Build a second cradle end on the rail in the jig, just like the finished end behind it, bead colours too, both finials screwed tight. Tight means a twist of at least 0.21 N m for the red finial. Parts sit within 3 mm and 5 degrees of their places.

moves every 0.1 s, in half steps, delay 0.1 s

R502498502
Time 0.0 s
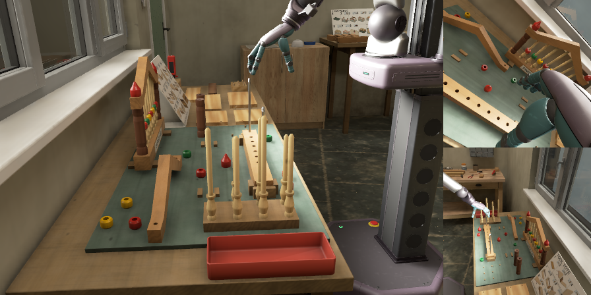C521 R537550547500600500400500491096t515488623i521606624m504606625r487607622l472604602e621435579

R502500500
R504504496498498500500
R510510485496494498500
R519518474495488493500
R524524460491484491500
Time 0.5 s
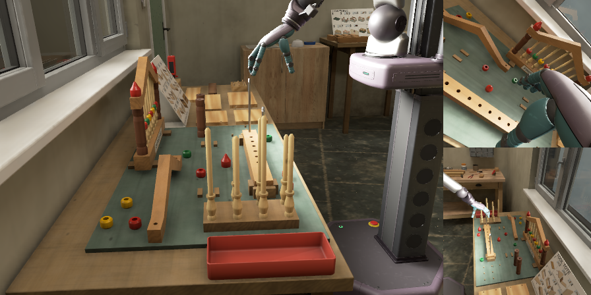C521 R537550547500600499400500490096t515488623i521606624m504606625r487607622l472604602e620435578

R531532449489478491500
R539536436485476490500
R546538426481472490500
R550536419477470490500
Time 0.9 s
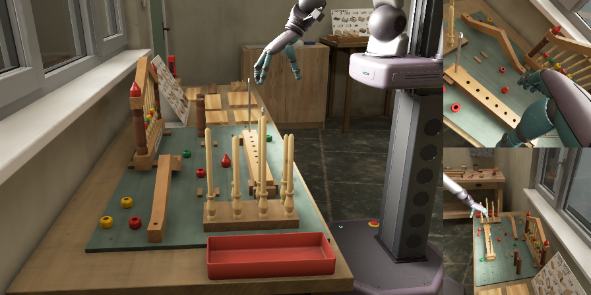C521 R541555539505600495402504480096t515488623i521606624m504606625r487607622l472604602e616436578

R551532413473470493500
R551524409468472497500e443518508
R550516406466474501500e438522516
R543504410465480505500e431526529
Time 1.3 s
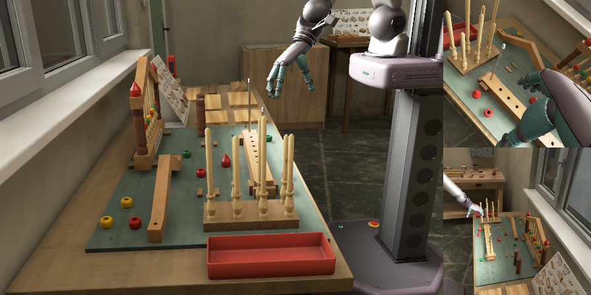C521 R551561522513597481408505461096t515488623i521606624m504606625r487607622l472604602e607438578

R533492415465484511500e428530537
R522480422464490515500e425534543
R509472435468496521500e422542553
R493464451474504523500e422548560
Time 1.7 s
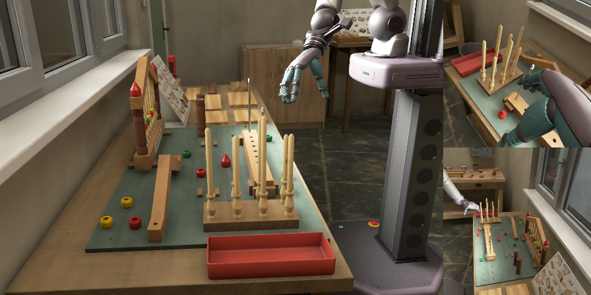C521 R557561506512592463413491451096t515488623i521606624m504606625r487607622l472604602e596443583

R479460468479512526500e425554569
R467456487487518527500e428560575
R461456506496522524500e435564582
R459456526504526520500e443568589
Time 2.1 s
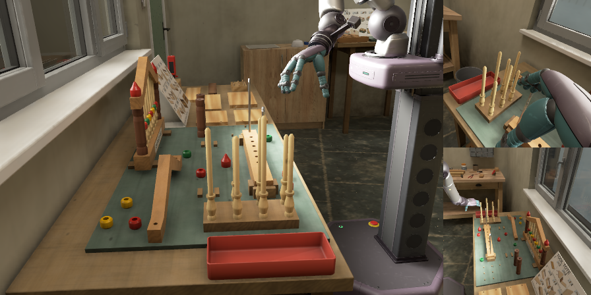C521 R554554498496587451414472458096t515488623i521606624m504606625r487607622l472604602e583451594

R459460544511528515500e453570592
R466462559517528510500e461572593
R473466570524524504500e471572592
R482468579526520499500e481572591
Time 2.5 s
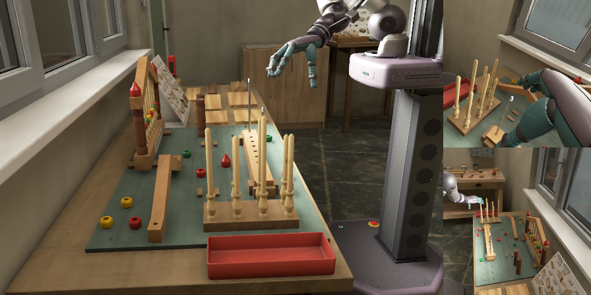C521 R546547504480588457411465471096t515488623i521606624m504606625r487607622l472604602e575463610

R492472584529516493500e491570588
R501474587529512489500e498566582
R512476586529506487500e505562575
R518476582528500485500e511558569
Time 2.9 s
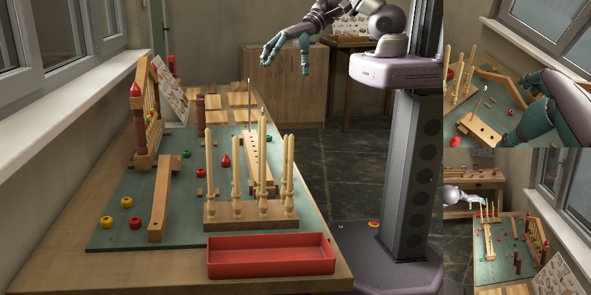C521 R543542519478594474407472476096t515488623i521606624m504606625r487607622l472604602e573475625

R522478577526496484500e514554560
R523480569522494484500e515550554
R524482559520494486500e512542543
R523484551515492487500e513536535
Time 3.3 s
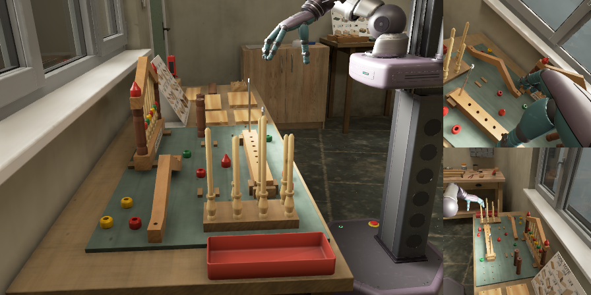C521 R547538533487599489405485472096t515488623i521606624m504606625r487607622l472604602e575485637

R522486540513492491500e511528527
R517490530509494493500e510520521
R512494519507496495500e505512513
hold
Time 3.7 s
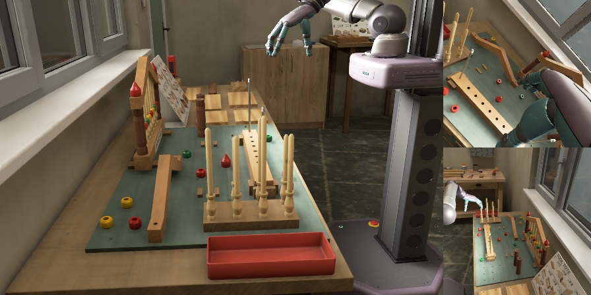C521 R550536540493600496406492467096t515488623i521606624m504606625r487607622l472604602e577490643

R504498504
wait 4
R504498500
hold
hold
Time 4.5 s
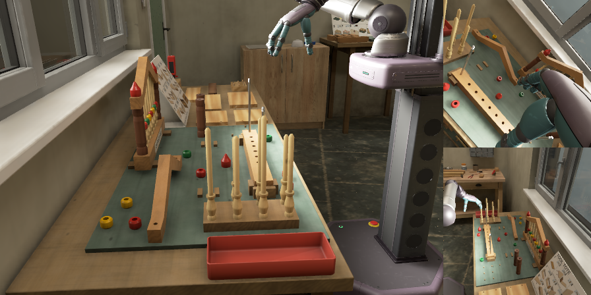C521 R551536542495600498406495466096t515488623i521606624m504606625r487607622l472604602e577491644

hold
hold
B501504500
B503513499
B505524498
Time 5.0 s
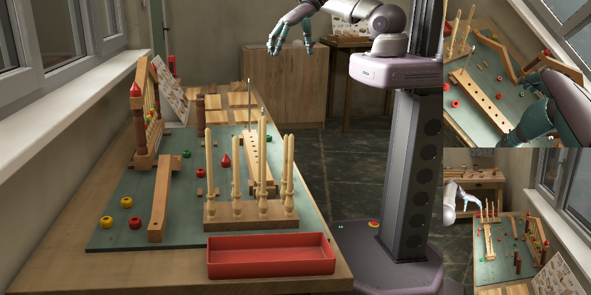C521 R551536542495600498406495466096t515488623i521606624m504606625r487607622l472604602e577491643

B508535497
B510545496
B512554495
B513560494
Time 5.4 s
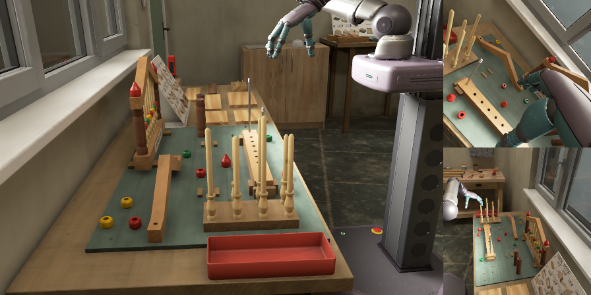C521 R549536527495600498406495467096t515488623i521606624m504606625r487607622l472604602e576491630

B514564494
B514567494
B514568494
B514567494
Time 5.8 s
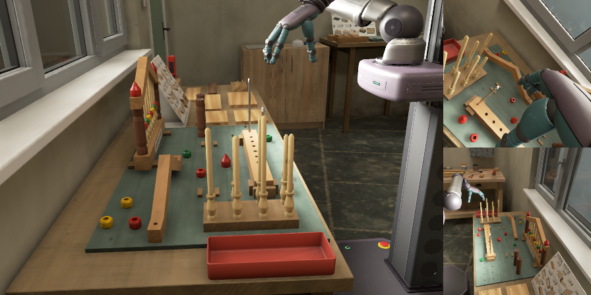C521 R544536501495600498405495468096t515488623i521606624m504606625r487607622l472604602e573491605

B514564494
B513559495
B512552495
B510544496
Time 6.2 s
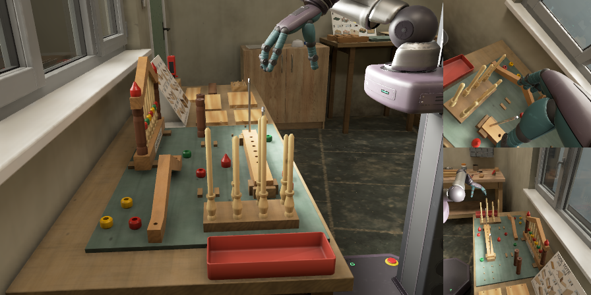C521 R540536478495600498405495470096t515488623i521606624m504606625r487607622l472604602e570491579

B508535497
B505524498
B503513498
hold
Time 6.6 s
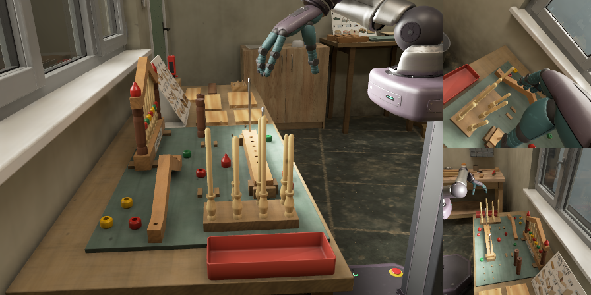C521 R537536463495600499405495471096t515488623i521606624m504606625r487607622l472604602e568491565

hold
hold
hold
hold
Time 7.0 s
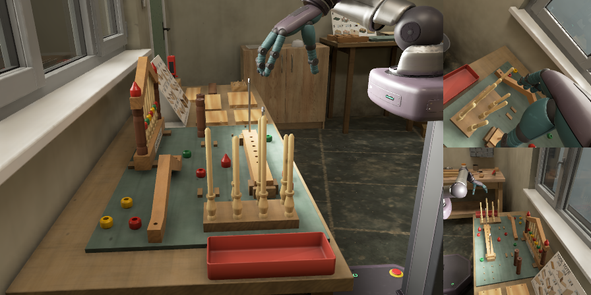C521 R537536464495600498404495471096t515488623i521606624m504606625r487607622l472604602e568491564

R480520501t500503501i500498501m500499500r500496500l500497502
R458540504t500513503i500494502m500496500r500494500l500496502
R438564507t500510501i500490501m500489500r500490500l500493504
R436574507t500512500i500488500m500488500r500488500l500492504e482546501
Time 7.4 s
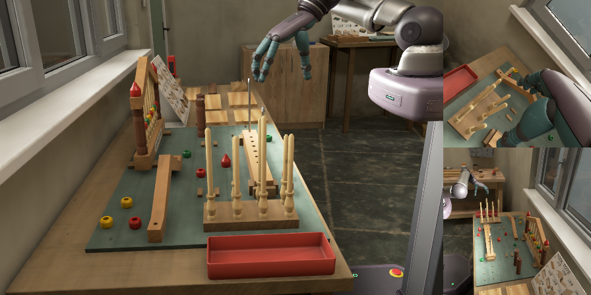C521 R533539464495600498404495471096t515492624i521603625m504605625r488603622l472602604e567492564

R442570503500502502500t500507499i500490499m500488500r500488500e480544501
R452558500t500509499i500490499m500488500r500488500l501491503
R470536499t500512500i500488500m500488500r500488500l501489502
Rt500506500i500494500m500489500r500495500l500492501
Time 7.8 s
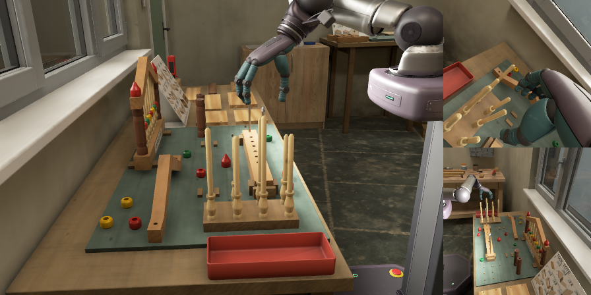C521 R522552464495600498404495472065t515507624i521587625m504587625r488586622l472590609e564499563

Rt500505500i500495500m500495500r500495500l500495500
Rt500503500i500497500m500497500r500497500l500496500
Rt500501500i500499500
Rt500506500i500497500m500497500
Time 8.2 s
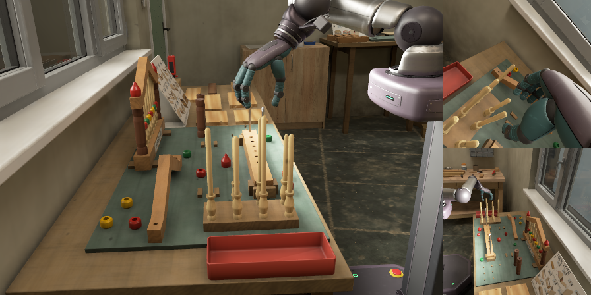C521 R521553464495600498404495472051t515514624i521580625m504580625r488580622l473582609e563500563

Rt500502500i499502501m500493498r500498500
Rt500492502i498511502m500482488r500485494l501494500
Rt500482501i496521500m501470470r501466476l504474492
Rt500476499i495521498m502475461r502465457l506459471
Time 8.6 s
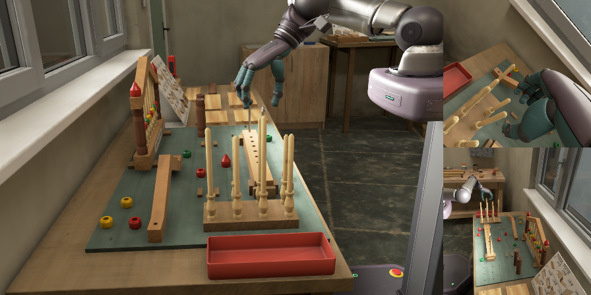C521 R521553464495600498404495472048t515514625i520583627m504570622r488574621l473579609e563500563

Rt500481497i496512497m502485463r500480456l505467456
Rt500488497i498507498r500494473l501486461
Rr501500490l500500479
Rl500501494
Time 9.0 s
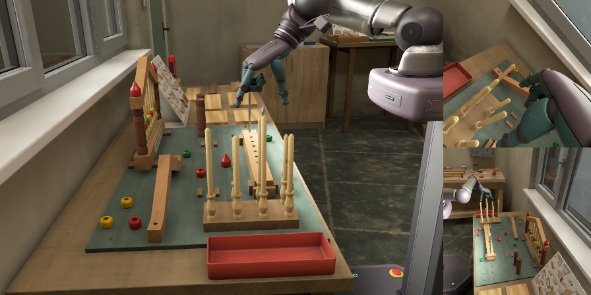C521 R521553464495600498404495472071t515489623i515605624m506544575r489540571l478538564e563500563

Rr501500498l501500498
R502502500t500511502i500494502r500500496
R502510502t500516502i500488502
R502520502t500516501i500488501r500500498
R502528502t500511500i500489500
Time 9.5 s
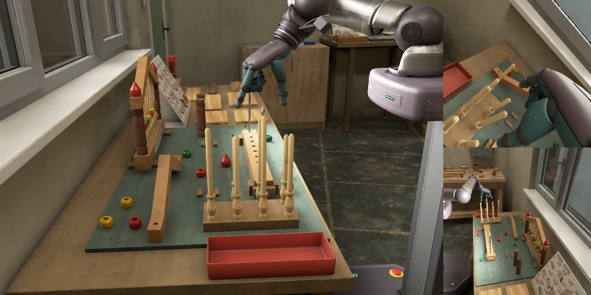C521 R521553464495600498404495472060t515497625i515599626m506543575r490540567l479539560e563501563

R502532502t500511500i500490500
R500536502t500514500i500488500e496520504
R500540504t500513500i500489500e496526504
R502546502t500510500i500489500e494530504
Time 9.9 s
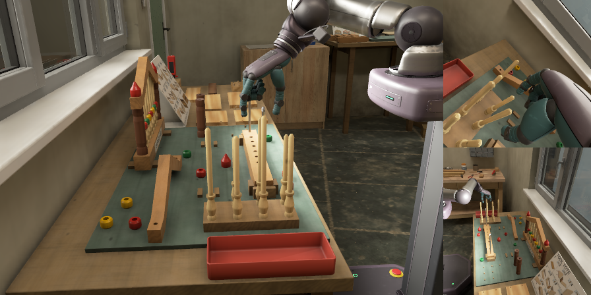C521 R521559465495600498404495472037t515512625i515584626m506543575r490540566l479539560e562503563

R504546502t500504500i500492500e494528502
R504532500t500502499i500495499m500500499r500500499l500500499
Rt500502500i500495500m499500500l500501500
Rt500501500i500497500
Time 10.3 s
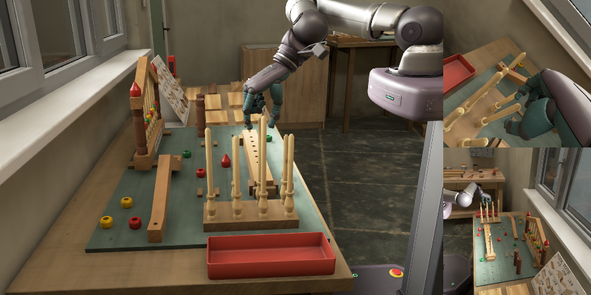C521 R521566465495600498404495472022t515521625i515574626m506543574r490540566l479539560e562508564

Rt500505499i500493499m500500498r500500498l500500498
Rt500504500i500495500m501500500r500500501l501500500
Rt500504500i500496500m500500501r500500501
Rt500503500i500497500l500500501
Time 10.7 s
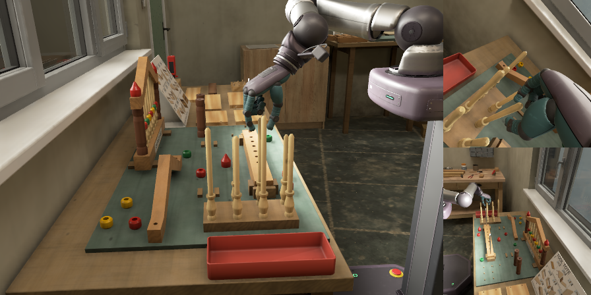C521 R521567465495600498404495472016t515525624i515568625m506543573r490540565l478539559e561508564

Rt500504500i500495500
hold
Rt500503500i500496500
Rt499503500i500495500
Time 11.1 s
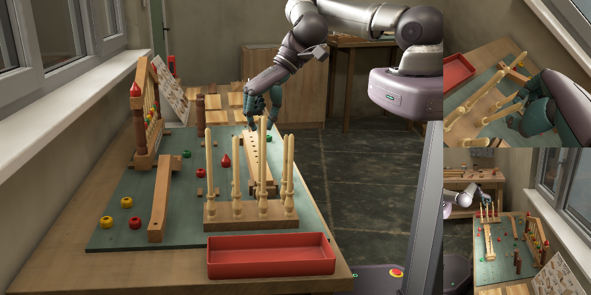C521 R521567465495600498404495472010t515529624i515564625m506543574r490540566l478539559e561508564

Rt499503500i500495500
Rt500504500i501495500
Rt500504500i500495500
Rt501500500i500497500
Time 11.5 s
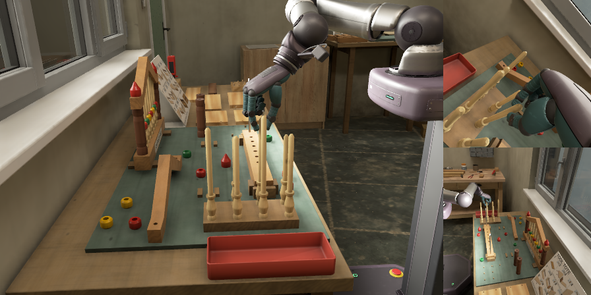C521 R521567465495600498404495472003t515533624i516558626m506543575r490540566l478539559e561508564

Rt501504499i501495498m500500499r500500499
R502500500t501508497i502491496m500500497r500500497l501500497
Rt501511496i502491496
Rm501500497r500500497
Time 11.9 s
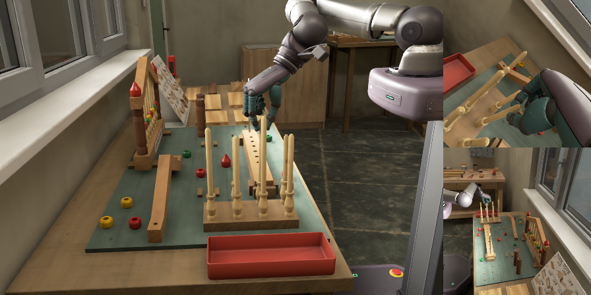C521 R521567465495600498404495472002t515533624i516556625m506543573r490540565l478539559e561508564

Rt501511497i501490497m501500497r500500497l501501498
Rm500500497l501501498
Rt501510498m500500497r500500497l500500498
Rm500500497r500500497l500500498
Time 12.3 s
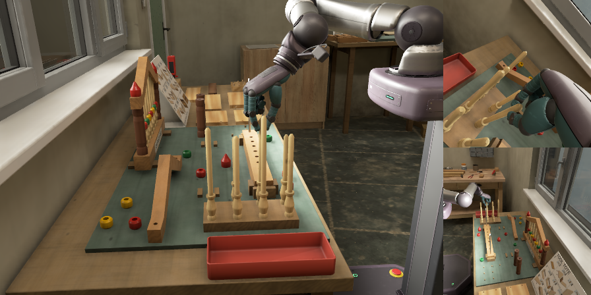C521 R521567465495600498404495472001t515534624i516556625m507543570r490540562l479540556e561508564

R502496500
R502488500t501510497m500500497r500501497l500501498
R502478500
R500462500m500500497l500501498
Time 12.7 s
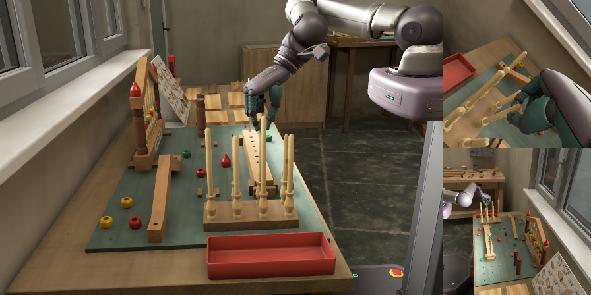C521 R521566465495600498404495472001t515534624i516556626m507544566r490540558l479540553e561508564

R500450498e504476496
R500444500m500501498r499501499l500501499e508476502
R502448502
R502464502
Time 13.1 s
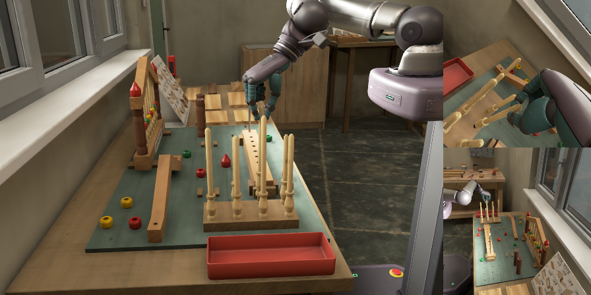C521 R520559464495600498404494472001t515534624i516556626m507544564r490541557l478541551e562504563

Rr500502500
hold
hold
R499490524500512500500t501512496i502489495
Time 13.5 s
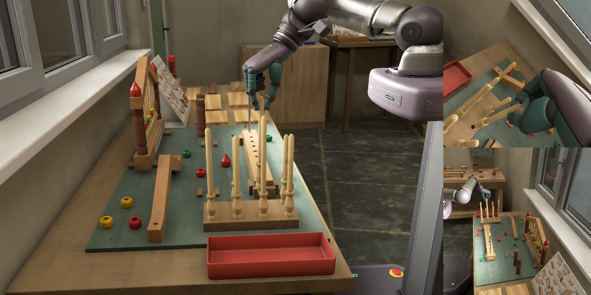C521 R520555465495600498404495472001t515534624i516556626m507545563r490543556l478542551e563501564

R496478552500526500500t501513496i502488495
R490466588500538500500r500500499e548482534
R485464609500544500500t502513496e564484547
R482470625500546500500e574490551
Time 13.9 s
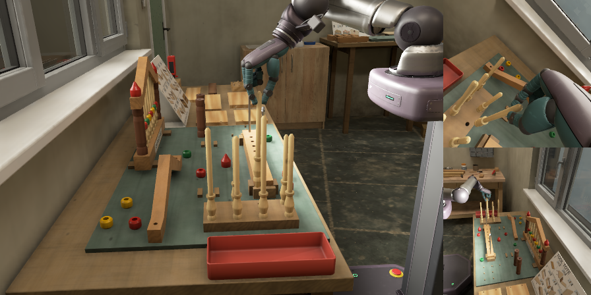C521 R519552472495600499402495483001t515534624i516556625m507545563r490543556l478542551e567499567

R482480629500548500500e576492550
R486494631500548500500e574500545
R492504632500548498500e576502544
R500510636500548498500e580504542
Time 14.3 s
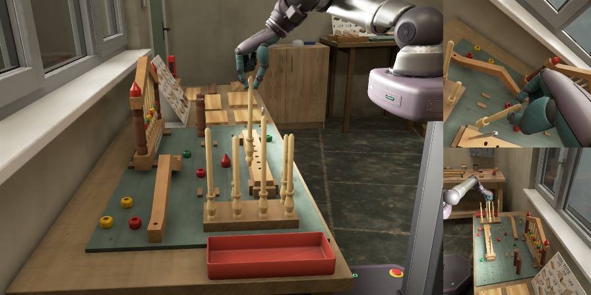C521 R516548494495600500401495512001t515534624i516556625m507545563r490543556l478542551e580498576

R508512639500546500500e586506538
R514512637500546500500e586508536
R518510633502544500500e583508530
R524508631502542500500e585510526
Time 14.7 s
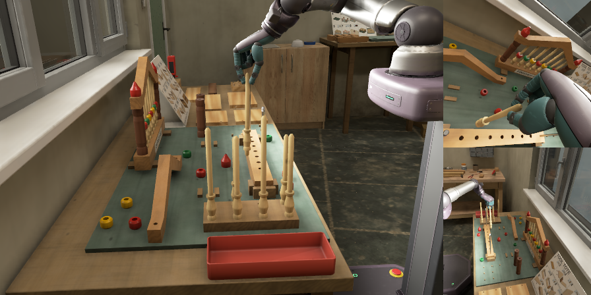C521 R516550518495600501408495539001t515534624i516556625m507545563r490543556l478542551e595499583

R528506629502540500500
R530502626500540500500
R527500611500538500500e570502511
R520506583500530500500
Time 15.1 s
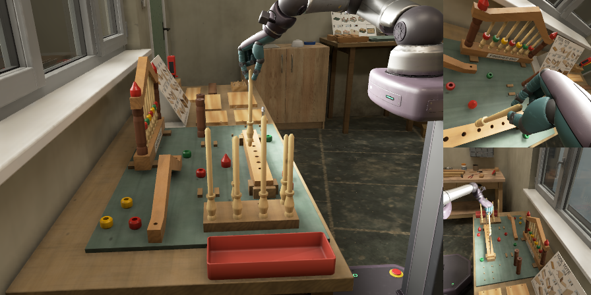C521 R520552541496600502420496560001t515534624i516556625m507545563r490543556l478542551e610500587

R514514553500522500500
R507514524
R504506508502506500500
hold
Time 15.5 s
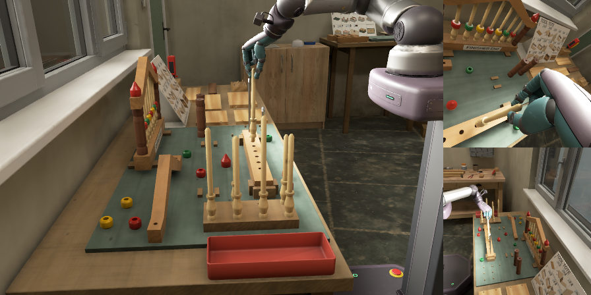C521 R523553552496600502430496571001t515534624i516556625m507545563r490543556l478542551e617501588

R502498498
hold
hold
R504504498
R508508498
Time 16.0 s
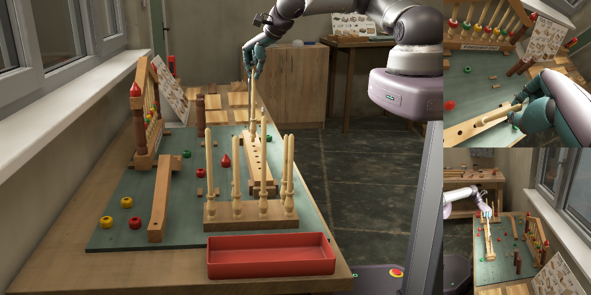C521 R523554553496600503431495572001t515534624i516556625m507545563r490543556l478542551e616501588

R508516498
R506520500
R504524500
R502524502
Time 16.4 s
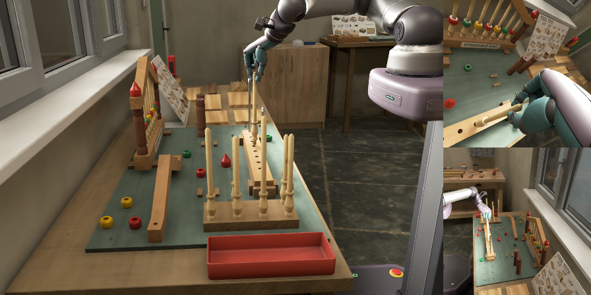C521 R524557553496600503431495572001t515534624i516556625m507545563r490543556l478542551e617502588

R504528500e500520504
R504528500
R504520498
R502510498
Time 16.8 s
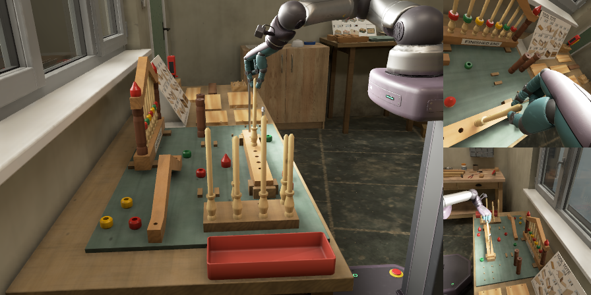C521 R524561553496600503431496572001t515534624i516556625m507545563r490543556l478542551e617505588

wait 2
Rt502510497i502491497
Rt501503499i501497499
Rt500499500i500501500
Rt500497500i499503500
Rt500495500i499505500
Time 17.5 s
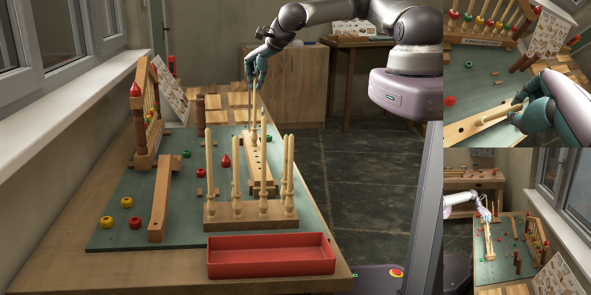C521 R525562553496600503431495572002t515534624i517557625m507545563r490543556l478542551e617505588

Rt500492500i499509500m500501503r500498504l500498504
Rt500496500m500499504r500499504l500499503
Rm500499508r500498507l501498506
Rl501500503
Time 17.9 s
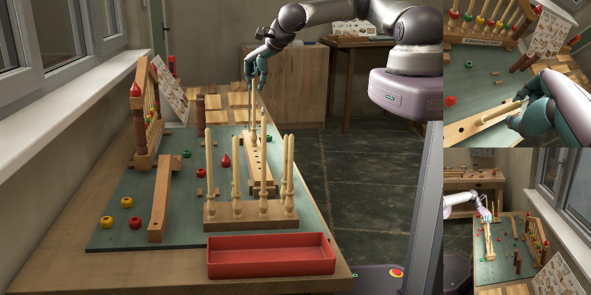C521 R524562553496600503431495572012t515527624i516564625m507545564r490542558l478541553e617505588

Rm499501504r500500504l500500503
R500496500m499500502r500500502l500500502
R500482500m500500502r500500502
R500464500m500500502
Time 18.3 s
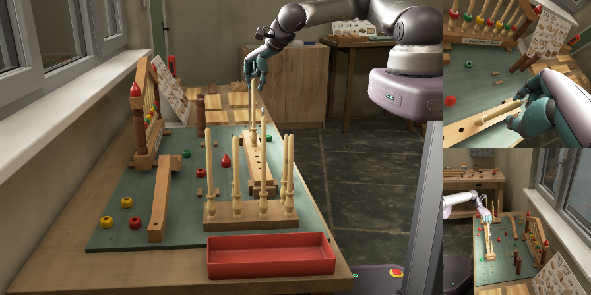C521 R524562553496600503431495572014t515527624i515567625m506544571r490541564l478540558e617505588

R500444502m500500502r500500501l500500501
R500436498500498500500r500500501e506474494
R495446478500488500500e498482496
R492462448500478500500l501499501e480490495
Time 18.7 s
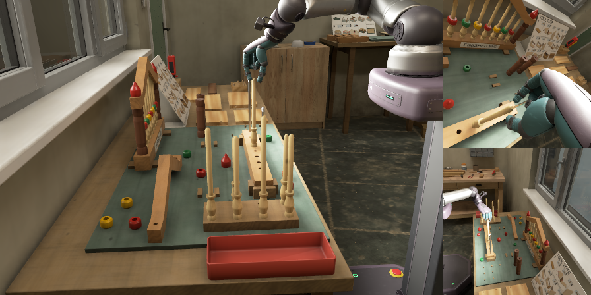C521 R524554554496600503431495572013t515527624i515567625m506544574r490541566l478540559e618501588

R488476411500470500500e458490494
R489482385500468500500e440486491
R492486373500468500500e427482485
R496490372500468500500t500499500e421484480
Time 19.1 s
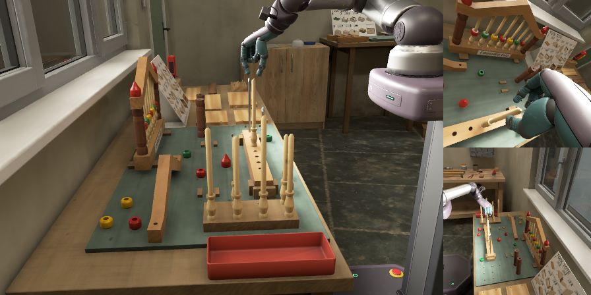C521 R522549541496600502421495561013t515527624i515567625m506544574r490540566l479539560e612499587

R498494372500470500500e415484476
R498496372500470500500i500501500e409486470
R496500370500472500500e402484461
R496500368500472500500t500499500e396486453
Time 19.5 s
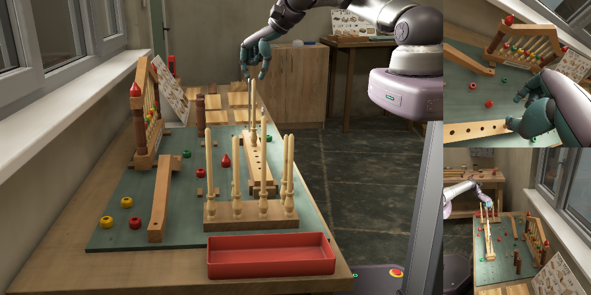C521 R521548519496600502411495545014t515526624i515567625m506544574r490540566l479539560e597496583

R498500366498474500500e396484445
R502498368498474502500t500499500i499501500e399486437
R502500368500474502500e401486431
R502504368500474502500t500499500e402490421
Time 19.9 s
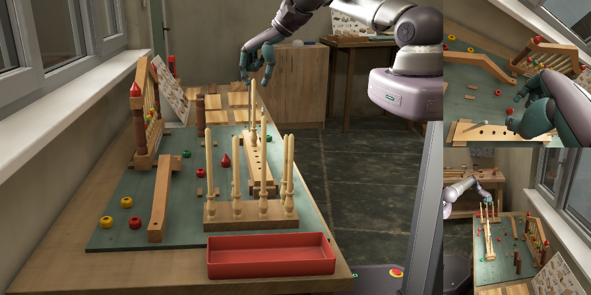C521 R521548496495600501405495530015t515526624i515568625m506544574r490540566l479539560e579493573

R500504366500472500500i500501500e406492414
R502500366500472500500e412494410
R504496368500472500500e420494408
R508494374500472500500e430496411
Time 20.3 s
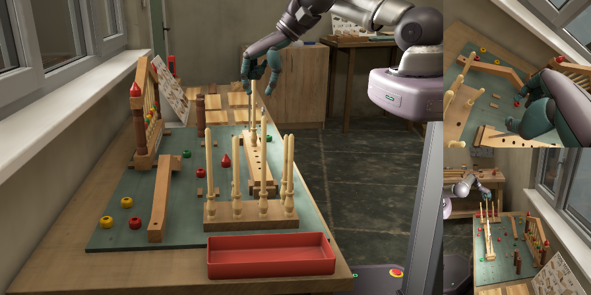C521 R520549476495600501402495517017t515525624i515569625m506544574r490540566l479539560e563491559

R507492392498476500500
R504492414498482502500
R502494448498490502500
hold
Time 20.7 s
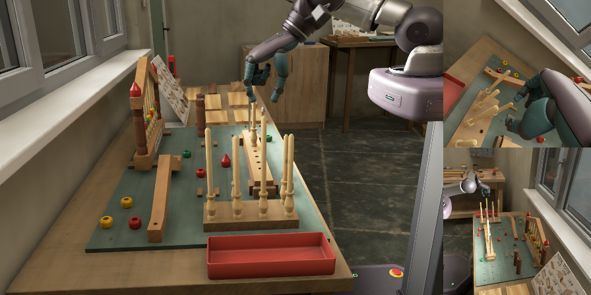C521 R521548453495600500400495500017t515525624i515569625m506544574r490540566l479539560e552490544

hold
R502498500
hold
R502502500
